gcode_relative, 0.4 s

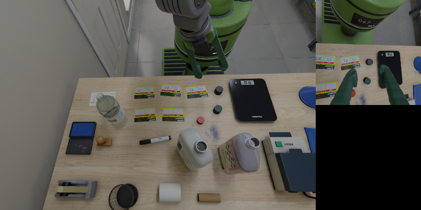R 432 -64 227, -18 38 -91, -8 91 40, 62. Camera 788 -214 681, -43 -6 -90, -2 100 -6

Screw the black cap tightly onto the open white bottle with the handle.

G91 G1 X-11.6 Y31.1 Z-30.3 A-10.8 B-7.2 C34.0 S62.4
